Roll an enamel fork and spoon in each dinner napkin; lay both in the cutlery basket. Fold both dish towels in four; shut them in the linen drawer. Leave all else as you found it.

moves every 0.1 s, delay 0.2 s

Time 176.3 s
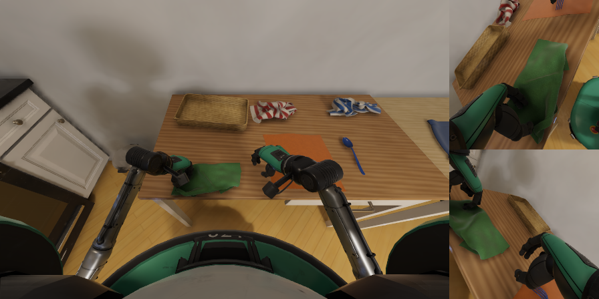C555 R534617314492599514457484589029t515525624i523569625m507569625r490540566l478539559e582600214 L464634309488597479452476416035t513478624i521428625m504427625r490458559l478460553e429604225 E500552

L491501494502514499500
L491501493502514498500
L491501493501513498500
L493502496500508499500
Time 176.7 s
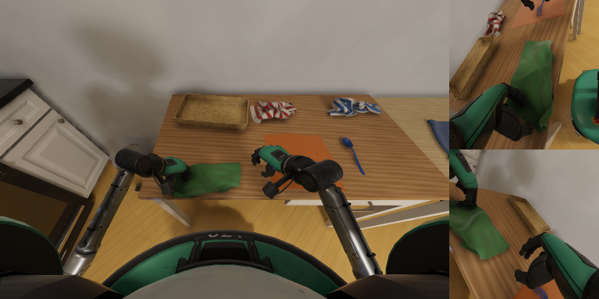C555 R534617314492599514457484589029t515525624i523569625m507569625r490540566l478539559e582600214 L460634307485598484435478427035t513478624i521428625m504427625r490458559l478460553e422601223 E500552

L497504498500503500500
L500505499
L501505499
L501505500
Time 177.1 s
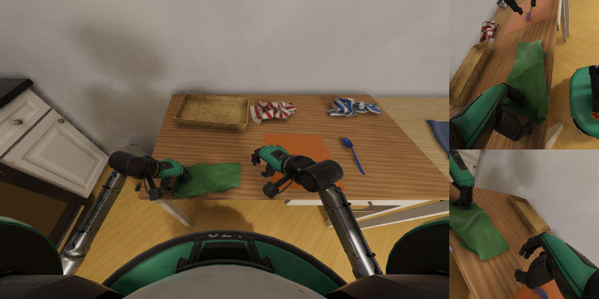C555 R534617314492599514457484589029t515525624i523569625m507569625r490540566l478539559e582600214 L458635305485598486428480434035t513478624i521428625m504427625r490458559l478460553e418599221 E500552

L500505500
L500505500
L500506499
L499506499
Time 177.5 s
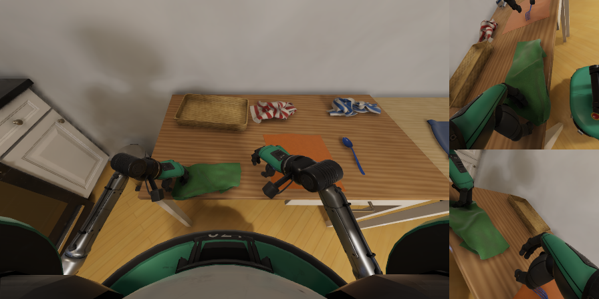C555 R534617314492599514457484589029t515525624i523569625m507569625r490540566l478539559e582600214 L458637305485598486428480433035t513478624i521429625m504428625r490458559l478460553e418599221 E500552

Lm500499501
hold
R499499500 Li500497501
Lt502504501i503494501m503495501r500501507l501501506
L498501499t502506501i503490501m503492501
L498496498t501506500i504488501m503491501
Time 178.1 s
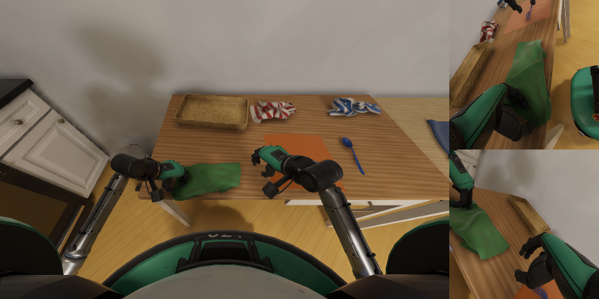C555 R534617314492599514457484589029t515525624i523569625m507569625r490540566l478539559e582600214 L458637305486598487428481433033t513478624i521430625m504429625r490458559l478460553e418599220 E500552

L500493499i503489501m502492501
L500490500i502493500
L497486502i499501500m499501500
L493484504500501500500i498504500m499503500
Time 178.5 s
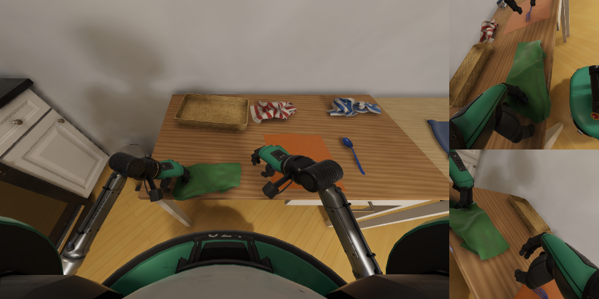C555 R534617314492599514457484589029t515525624i523569625m507569625r490540566l478539559e582600214 L458635305485598486428480433050t515484624i525419626m508420626r490459566l479461559e418599220 E500552

R500500500 L485481509502504497500e495498506
L478479512504507494500
L472478515506509492500
L469478517506510492500
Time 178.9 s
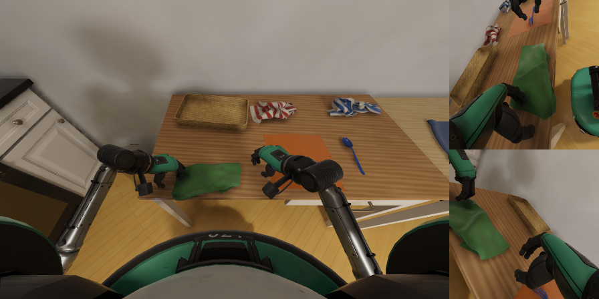C555 R534617314492599514457484589029t515525624i523569625m507569625r490540566l478539559e582601214 L454628307487599489425483436048t515484624i524421626m507422626r490459566l479461559e416599223 E500552

L469476518506510492500
L472477516505509493500
L482485510503506496500
L493494504
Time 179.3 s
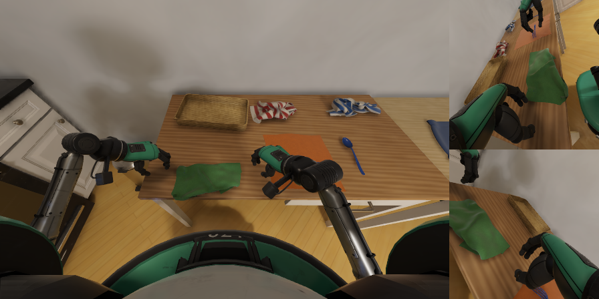C555 R534617314492599514457484589029t515525624i523569625m507569625r490540566l478539559e582600214 L442619315498600499416497446047t515484624i524422626m507422626r490459566l479461559e411596226 E500552

hold
hold
R496502500500494499500t500497500i500504500m500503500 L504503497500503500500i500501499m500501499
R491505499499487499500t500492500i500508500m500508500 L508506494500506499500t500499501i500501500m500501500
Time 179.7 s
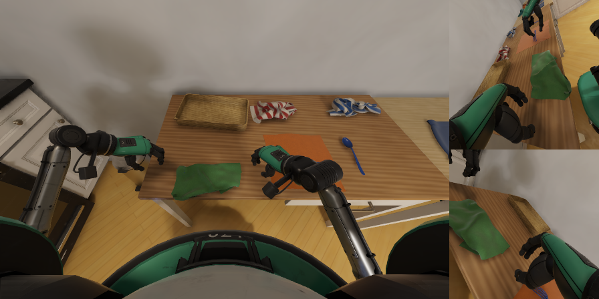C555 R534617314492599514457484589029t515525624i523569625m507569625r490540566l478539559e582600214 L439616316500600500414500449047t515484624i524422626m507422626r490459566l479461559e409595229 E500552

R489506499499483498500 L510507493500508499500t500499500
R489506498499483498500 L511507493500508500500
R489505498499483499500 L511506492500508500500
R489505498499483499500 L511506491500508500500e503502498
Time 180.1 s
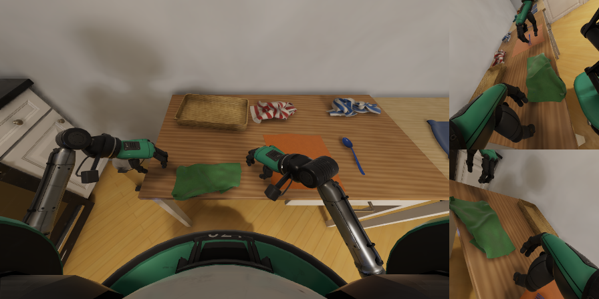C555 R531619314492599511441486580043t515518624i523576625m507576625r490540566l478539559e586600218 L442618314501600500410501457046t515484625i524423626m507423626r490459566l479461559e409595228 E500552

R489505498499483499500 L510505491500508500500
R489505498499483499500 L511506492500508499500
R489505499499483499500 L510506492500508499500
R489505499499483498500 L510506492500508500500
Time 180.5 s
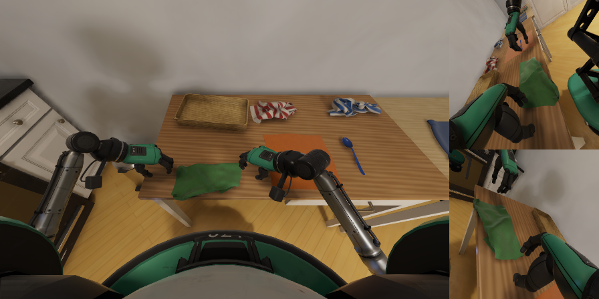C555 R526621313492599508424489564045t515517624i523577625m507577625r490540566l478539559e591599226 L447621311501600501406501467045t515483624i524423626m507423626r490459566l479461559e410595227 E500552

R489505498499483498500 L510506492500508500500
R489505498499483499500 L511507492500509500500
R489506498499483499500e497501518 L511507492500508499500
R489506498499483499500 L511507492500508500500
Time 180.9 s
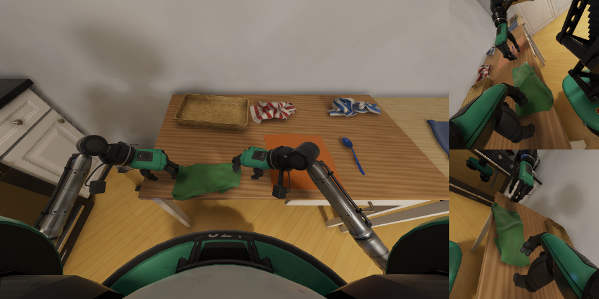C555 R522623312493600505410492543045t515517624i523577625m507577625r490540566l479539559e594599234 L451623307501600501402501478045t515483624i524423626m507423626r490459566l479461559e410595227 E500552

R488505498499483499500 L510506492500508500500
R489505499499484498500 L510505493500508500500
R489505499499484498500 L510506493500508499500
R490506499499484499500 L510507493500508499500
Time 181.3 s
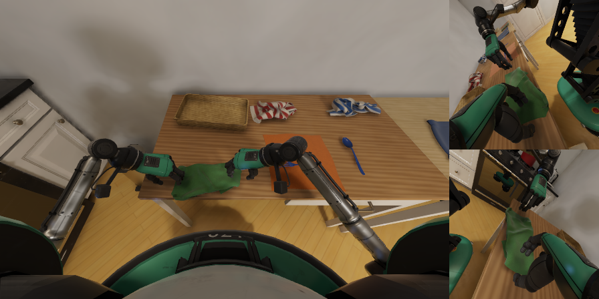C555 R517626311494600502402494520045t515517624i523577625m507577625r490540566l478539559e592599242 L455626304501600501401501490045t515483624i524423626m507423626r490459566l479461559e410595227 E500552

R493508499499490500500 L507508495
R497510499500496500500 L503510498
R500512499 L500512500
R501512500 L500512500
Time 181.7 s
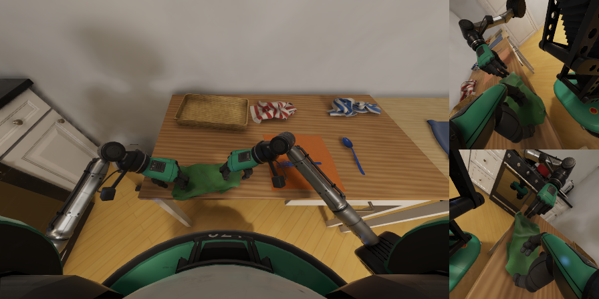C555 R514629311496600500400496503045t515517624i523577625m507577625r490540566l479539559e590599249 L459629302502600500400502499045t515483624i524423626m507423626r490459566l479461559e410595227 E500552

R501512500 L500512500
R500511500 L500512500
R499507500
hold
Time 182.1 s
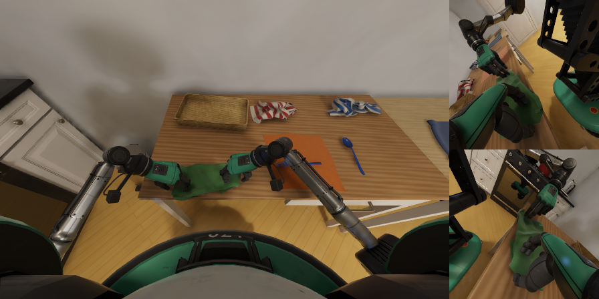C555 R514634311496600500400496502045t515517624i523577625m507577625r490540566l478539559e590599248 L459635302502600500400502499045t515483624i524423626m507423626r490459566l479461559e411596226 E500552

L500500500
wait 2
R500501500 L500501500
R500503501 L501502500
R500504501 L501503500
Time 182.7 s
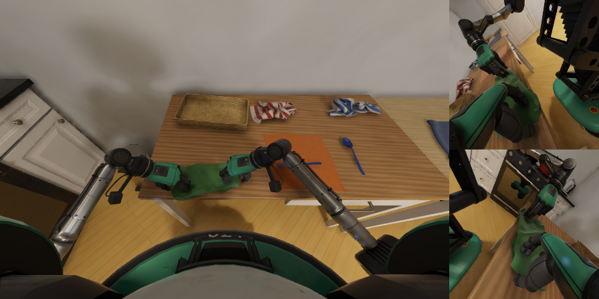C555 R513635311496600501400496502045t515517624i523577625m507577625r490540566l478539559e590599248 L459636302502600500400502499045t515483624i524423626m507423626r490459566l479461559e411596226 E500552

R500504501 L501504500
R499504501 L500504500
R499504500 L500503500
L500502500
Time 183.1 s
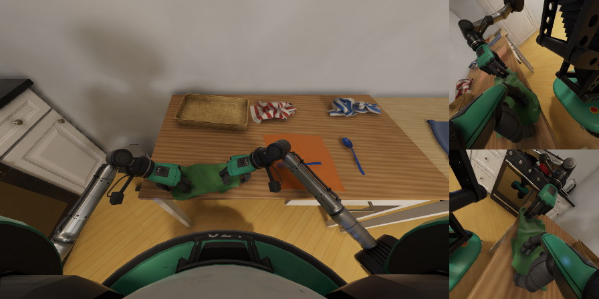C555 R514637311496600501400496502045t515517624i523577625m507577625r490540566l478539559e590599248 L459637302502600500400502499045t515483624i524423626m507423626r490459566l479461559e411596226 E500552

R500501500
hold
Ri501501500
hold
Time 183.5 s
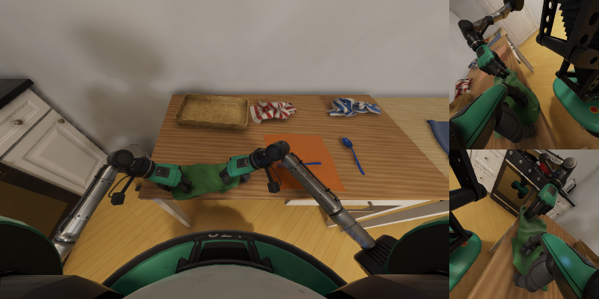C555 R513638311496600501400496503045t515517624i523577625m507577625r490540566l478539559e589599248 L459638302502600501400502499046t515484624i524423626m507423626r490459566l479461559e411596226 E500552

Rt500503500i500498500m500498500 Lt500498501i500503500m500503500
R498500500t500505500i500496500m500495500 L501501500t500496501i500506500m500506500
R496500500t500505500i500496500 L503501500t500495500
R495500501t500504500i500496500m500496500 L505501500t500494500i500506500m500506500e505503501
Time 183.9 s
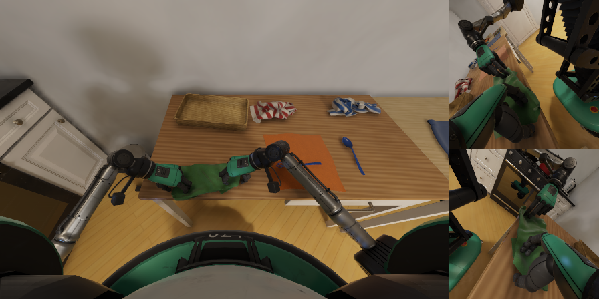C555 R513638311496600501400496503045t515517624i524577625m507577625r490540566l478539559e589599248 L459638302502600501400502499045t515484624i524423626m507424626r490459566l479461559e411596226 E500552

R495500501t500504500i500496500m500496500 L506501500t500493500i500506500m500506500e505504500
R496500500i500496500m500496500 L506501499t500494500i500506500m500506500e504503500
R496500500t500504500i500496500m500496500 L505501499t500493500i500506500m500506500
Rt500504500i500497501m500496501 Lt500492500i500506500m500506500
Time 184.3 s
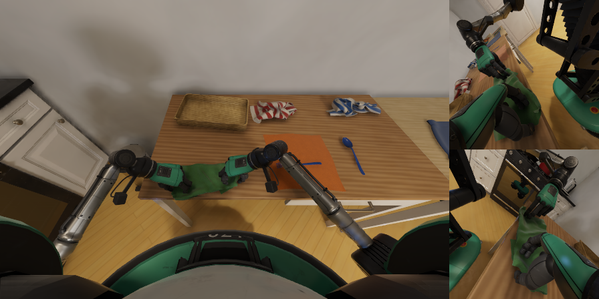C555 R512638311496600501400496502033t515523624i524571625m507570625r490540566l478539559e588600248 L461638302502600500400502498034t515481625i524431626m507431626r490459566l479461559e412597226 E500552

Rt500504500i500497501m500496501 L502501500t501492500i500506500m500506500
Rt500504500i500496500m500496500 Lt501491499i500506500m500506500
R500501500t500504500i500494500m500495500 Lt500491499i500506500m500506500
Rt500504500i500494500m500495500 Lt500491499i500506500m500506500
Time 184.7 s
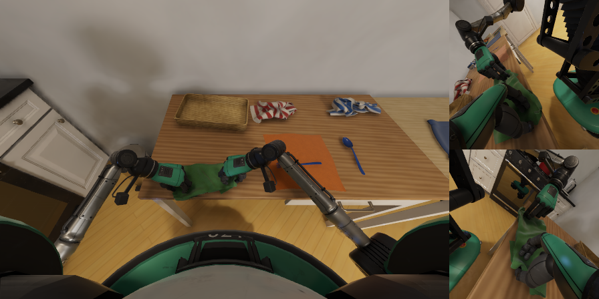C555 R510637311496600501400496503024t515527624i524567626m506565625r490540566l478539559e588600249 L462638302502600501400502499022t515476625i524438626m507439626r490459566l479461559e413597226 E500552

Rt500504500i500495500m500495500 Li500507499m500506499
Rt500504500i500494500m500495500 Lt500494499i500507499m500506499
Rt499504500i500494500m500495500 Lt500494500i500506500m500506500
Rt499505500i500494500m500495500 Li500505499m500505500
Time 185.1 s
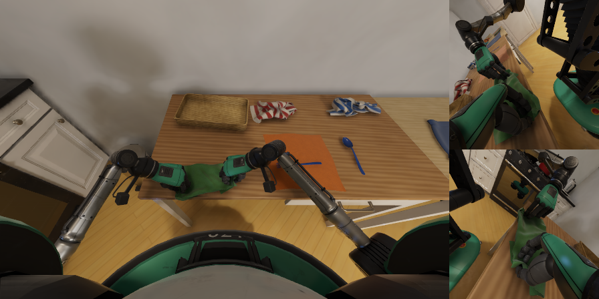C555 R510637311495600501400495503013t516532624i524560626m506559625r490540566l478539559e588600249 L462638302502600501400502499006t515467625i524446626m507446626r490459566l479461559e413597226 E500552

Rt500505500i500494500m500495500 Lt500493500m499505500
Rt500505500i500493499m500495500 Lt500491499
Rt500505500i500493498m500495500 Lt501491497i499502499m499504498
Rt500506500i499494498m500495500 Lt501484495i498505498m499507496r500500498l500500499
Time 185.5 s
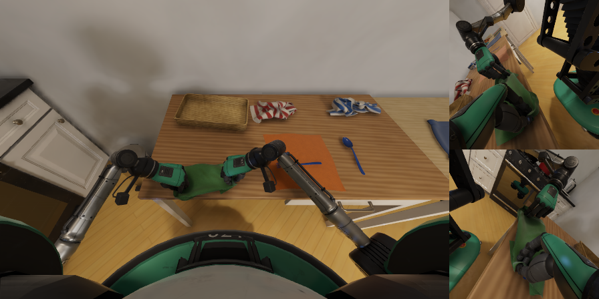C555 R510637311496600501400496503002t515536625i524554626m506553625r490540566l478539559e588600249 L462638302502600501400502499000t515465626i524453625m507451626r490459566l479461559e413597226 E500552

R500500500t500507500 L499501500t502478492i497508497m499510495r500500497l500500497
Rt501509497m499496498 L499500500t502476492i497508497m499510495
R500499500t502517494i497492498m499492496r500500497l500500498 L499499500r500500497
R500496499t502523491i496489496m498489494l501500497 L500496500r500500497l501499498
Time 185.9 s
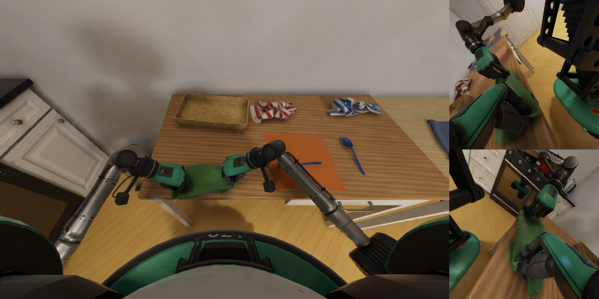C555 R510637311496600501400496503000t514538626i525550625m507550627r490540566l478539559e588600249 L462637302502600501400502498000t514464626i523453624m506452626r490459564l479461558e413597226 E500552

R500493500r500500497 L500493500l501499498
R500491500t502516494i498493497m499491495r500500497l501501497 L501491500r500500497l501499498
R500491500t502512496i499495498m501495497r500500497 L501491500l500500498
R500491499r500500497l500500498 L500491500r500499497l500500498
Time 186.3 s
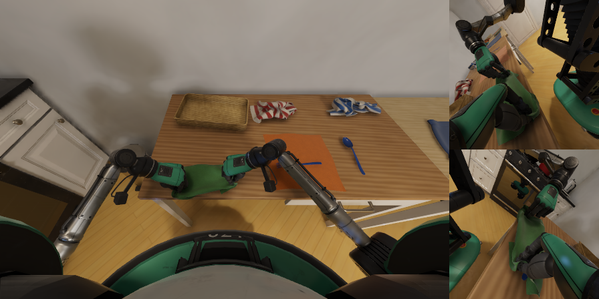C555 R510636311496600501400496502000t514539625i524549625m505549626r490540563l479539557e588600249 L462636302502600500400502499000t515464626i523453625m507452626r490459561l479460555e413597226 E500552

R500492499r500500497l500500498 L499491500l500500498
R500495500l500500498 L499494500
Rr500501498l500501498 Lr499499498l500499499
R500499500
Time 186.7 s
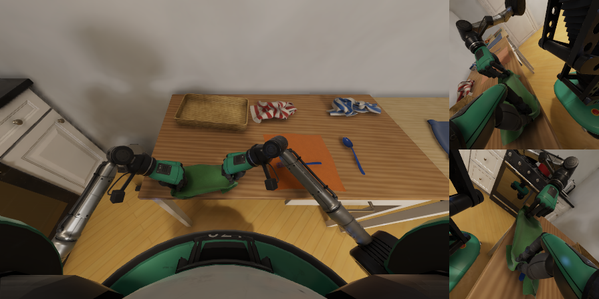C555 R510632311496600501400496502000t515538625i524548625m506549626r490540560l479540554e588600250 L462632302502600500400502499000t515464626i523453625m507452626r491459558l479460553e412597227 E500552

Rl500501499 Lr499499499l500499499
Rr499501499
hold
Rr500501499 Lr500499500
Rr500501499
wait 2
R500495503 L500494503
R500491506 L500488506
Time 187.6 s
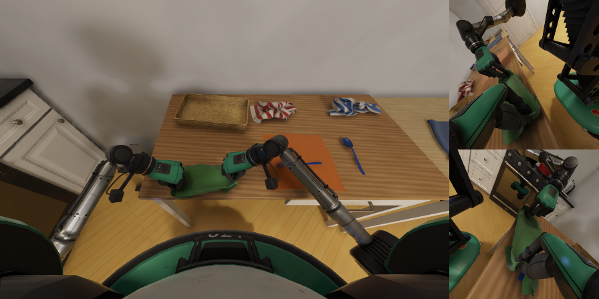C555 R510632311496600501400496502000t515538625i524548625m506549626r490542557l478541552e588600250 L462632302502600500400502499000t515464626i523453625m507452626r490457556l478458551e412597227 E500552

R500488508 L499484508
R500488507 L500485509
R500488507500500499500 L500485509
R500488507 L500486508
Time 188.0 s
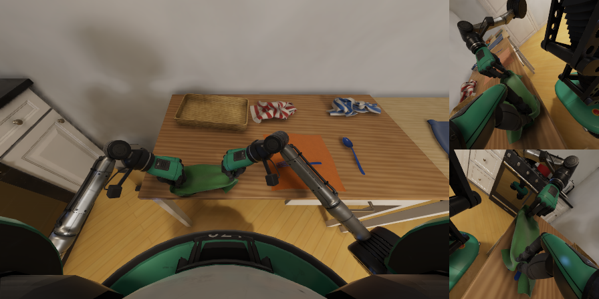C555 R510629313496600501400496502000t515538625i524548625m506549626r490542557l478541552e588599252 L462628304502600500400502499000t515463626i523453625m507452626r490457556l478458551e411597230 E500552

R500489508e494499508 L500487509
R501489509 L500488511
R501491510499500500500 L500490512498500500500
R501492511498500500500 L500491514e505502519
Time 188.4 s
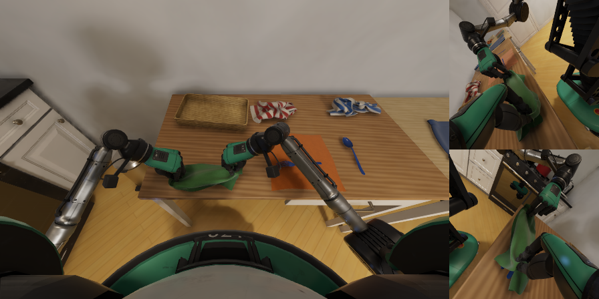C555 R510624316497600501400497503000t515538625i524548625m506549626r490542557l478541552e586599256 L462622308502600501400502499000t515463626i523453625m507452626r490457556l478458551e411596235 E500552

R501494512497500500500 L500492515498500500500
R501495513497500500500 L501492516498500500500
R501495514 L500493517497500500500
R500495514498500500500 L500493517497500500500
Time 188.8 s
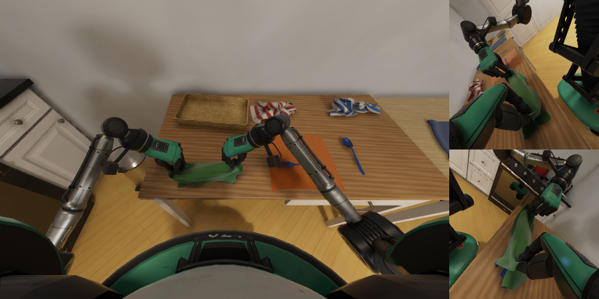C555 R511621320497600498400497503000t515538625i524548625m506549626r490542557l478541552e584598260 L461619313502600498400502498000t515463626i523453625m507452626r490457556l478458551e412597242 E500552

R500495514498500500500 L500493517
R500495513497500500500 L501493517498500500500e499493521
R501496513 L501494517498500500500e494489521
R501497514498501500500 L500496517498500500500
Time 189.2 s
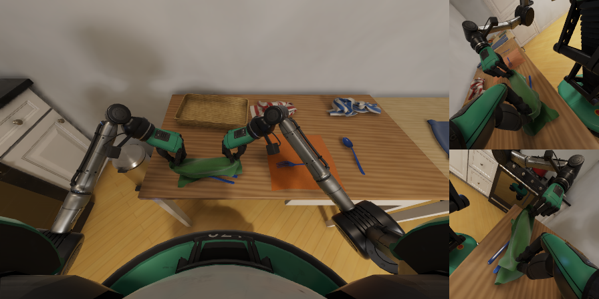C555 R511619326497600495400497502000t515538625i524548625m506549626r490542557l478541552e582596266 L461616320502600494400502499000t515463626i523453625m507452626r490457556l478458551e414596251 E500552

R501498514 L500497517499500500500
R501500514499500500500 L501499516
R501501513 L501501517
R501502513 L500502517
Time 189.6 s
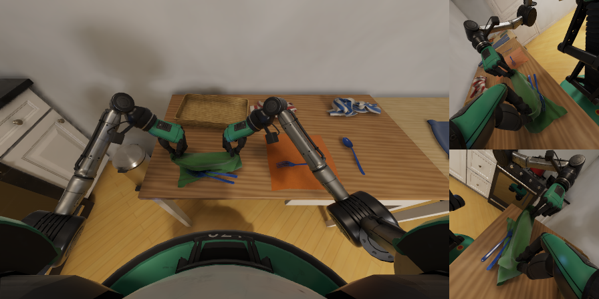C555 R511618331497600492400497503000t515538625i524548625m506549626r490542557l478541552e580594271 L462614327502600491400502499000t515463626i523453625m507452626r490457556l478458551e413592259 E500552

R501502514 L500503518
R501502515 L501503518
R501502515 L501503518
R501502515 L501503517
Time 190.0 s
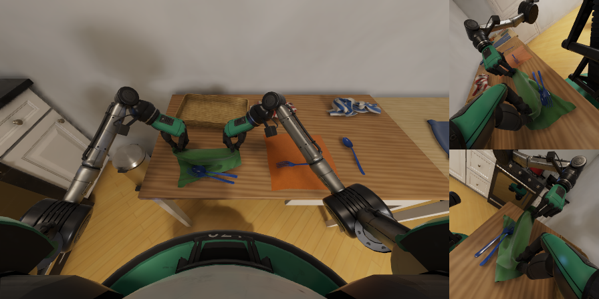C555 R511618337497600491400497503000t515538625i524548625m506549626r490542557l478541552e578593275 L462615334502600491400502499000t515463626i523453625m507452626r490457556l478458551e415591265 E500552

R501503514 L501503516
R500502513 L501502515
R500501509 L501501510
hold
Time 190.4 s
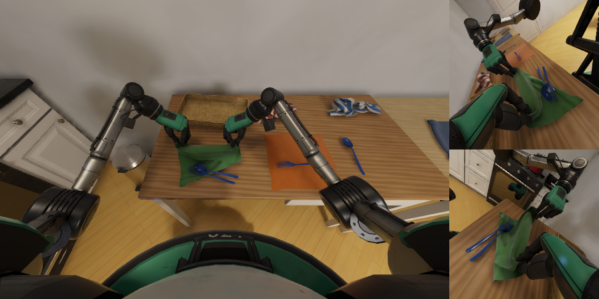C555 R512620343497600491400497503000t515538625i524548625m506549626r490542557l478541552e576590279 L462617341502600491400502499000t515463626i523453625m507452626r490457556l478458551e418589271 E500552

L500500500
hold
hold
hold
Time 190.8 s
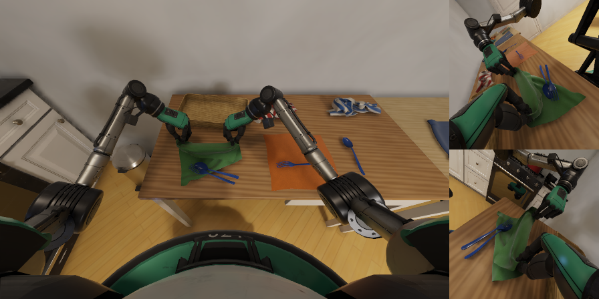C555 R511620345497600491400497503000t515538625i524548625m506549626r490542557l478541552e575589280 L462617344502600491400502499000t515463626i523453625m507452626r490457556l478458551e419588273 E500552

hold
hold
hold
hold
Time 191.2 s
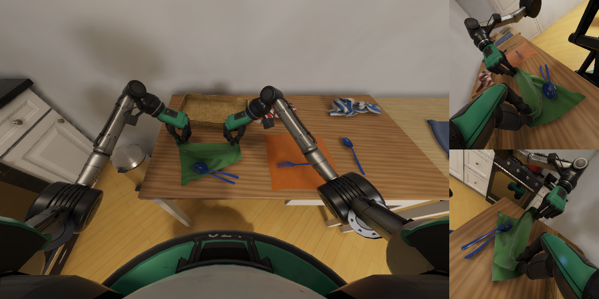C555 R511620345497600491400497503000t515538625i524548625m506549626r490542557l478541552e575589280 L462617344502600492400502499000t515463626i523453625m507452626r490457556l478458551e419588273 E500552

R501494500 L500494500
R501488500 L501489501
R501484500 L501486501
R500483499 L501487501
R500483499 L500487501
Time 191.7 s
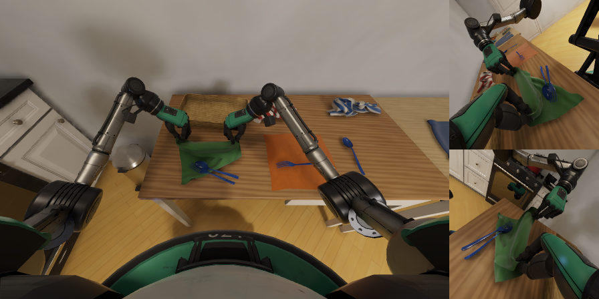C555 R512617345497600491400497503000t515538625i524548625m506549626r490542557l478541552e575589280 L462614344502600492400502499000t515463626i523453625m507452626r490457556l478458551e419587273 E500552

R501483499 L500487501
R501484500 L500486501
R500484500 L501486501
R500484500 L501486500
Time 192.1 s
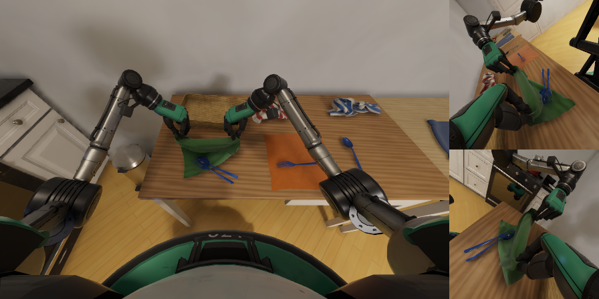C555 R512610345497600491400497503000t515538625i524548625m506549626r490542557l478541552e575588282 L462609345502600492400502499000t515463626i523453625m507452626r490457556l478458551e419586275 E500552

R501484499 L501486499e496494504
R501484499 L501485499e493492504
R501484499 L501485500e492491504
R501485499 L501486499e493492504
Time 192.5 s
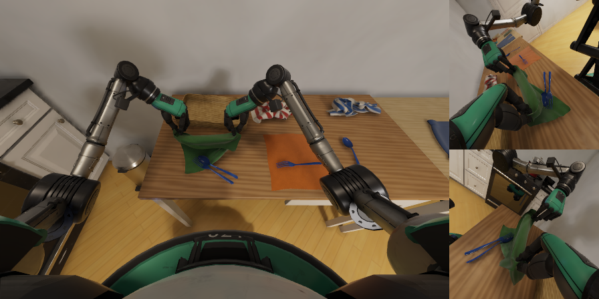C555 R512604345497600491400497503000t515538625i524548625m506549626r490542557l478541552e576586284 L463603345502600492400502499000t515463626i523453625m507452626r490457556l478458551e418584277 E500552

R501485499 L500486499e493492504
R500484499 L500485499e493491504
R500484499 L500485499e493491504
R501484500 L500485499e494491504
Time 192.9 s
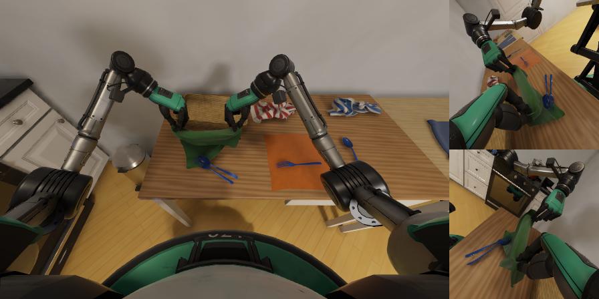C555 R513598345497600491400497503000t515538625i524548625m506549626r490542557l478541552e576584285 L463597344502600492400502499000t515463626i523453625m507452626r490457556l478458551e415581278 E500552

R502485500 L500486499e494491504
R501484499 L501485499e494491504
R500485499 L501487498e494491503
R500485498 L501486498
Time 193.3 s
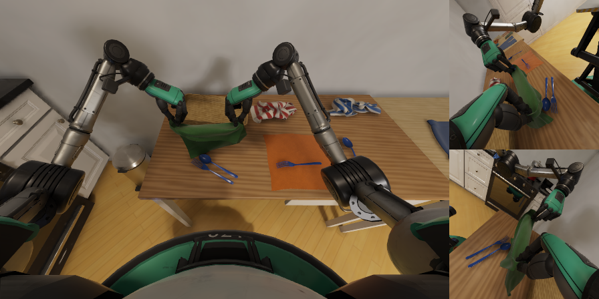C555 R513591345497600491400497503000t515538625i524548625m506549626r490542557l478541552e575582287 L463591344502600492400502499000t515463626i523453625m507452626r490457556l478458551e412577280 E500552

R500484498e503493505 L500485498
R501485498e506491506 L500485498
R501485499e507490506 L500485498e495491504
R501485499e506490506 L500484499e493488504
